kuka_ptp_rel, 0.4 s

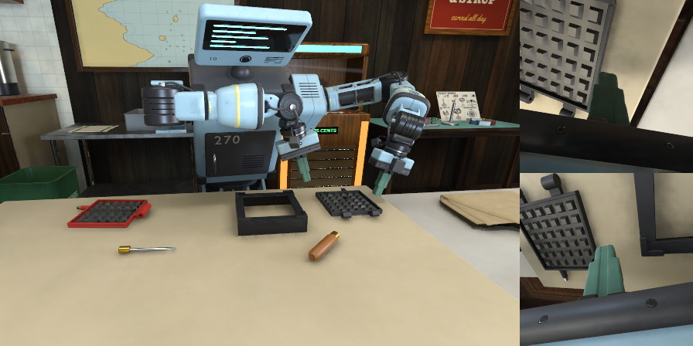R joints 126 3 -91 94 95 -72 97, 433 131 98, 2 30 -95, -10 -95 -30, 0. L joints -21 112 37 109 -65 64 -160, 450 360 40, -3 -29 -96, 10 95 -29, 0. Torso joints 371. Base. Camera 1166 -177 373, -92 22 -32, 23 97 0

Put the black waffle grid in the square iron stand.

R: PTP_REL {A1 -4.71, A2 -6.63, A3 -4.44, A4 -6.41, A5 -4.53, A6 4.51, A7 0.35}
R: GRIP(0.4)
L: PTP_REL {A1 -2.35, A2 0.17, A3 -0.43, A4 -0.62, A5 0.19, A6 -2.36, A7 -1.32}
SET_torso({t1 1.6})
